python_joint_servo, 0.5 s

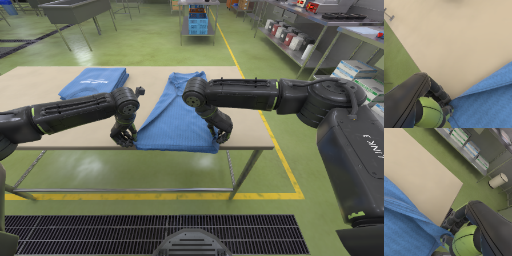R joints 94 16 -98 92 83 -112 160, 467 -91 869, -1 11 -99, 7 -99 -11, 0, tips 17 43 122, 23 57 126, 4 58 125, -13 51 121, -28 53 109. L joints 86 45 -94 102 70 -99 134, 480 240 825, -6 -26 -96, -21 -94 27, 0, tips 14 -47 122, 17 -57 126, 3 -53 124, -12 -49 122, -27 -51 109. Torso joints 334. Base. Head 0 47. Camera 103 1 1302, 68 0 -73, 0 -100 0
right.servo_j([1.641, 0.280, -1.712, 1.602, 1.456, -1.948, 2.794])
right.gripper.move(0.000)
right.move_thumb(0.017, 0.043, 0.122)
right.move_index(0.023, 0.057, 0.126)
right.move_middle(0.004, 0.058, 0.125)
right.move_ring(-0.013, 0.051, 0.121)
right.move_little(-0.028, 0.053, 0.109)
left.servo_j([1.505, 0.787, -1.644, 1.782, 1.229, -1.724, 2.341])
left.gripper.move(0.000)
left.move_thumb(0.014, -0.047, 0.122)
left.move_index(0.017, -0.057, 0.126)
left.move_middle(0.003, -0.053, 0.124)
left.move_ring(-0.012, -0.049, 0.122)
left.move_little(-0.027, -0.051, 0.109)
torso.move(0.334)
base.move(0.000, 0.000, 0.000)
head.move(-0.001, 0.821)

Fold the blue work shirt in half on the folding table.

right.servo_j([1.694, 0.082, -1.911, 1.460, 1.544, -1.866, 2.838])
right.move_thumb(0.019, 0.068, 0.109)
right.move_index(0.019, 0.040, 0.118)
right.move_middle(0.005, 0.049, 0.121)
left.servo_j([1.499, 0.801, -1.631, 1.777, 1.248, -1.704, 2.328])
left.move_thumb(0.019, -0.070, 0.110)
left.move_index(0.020, -0.036, 0.117)
left.move_middle(0.004, -0.047, 0.121)
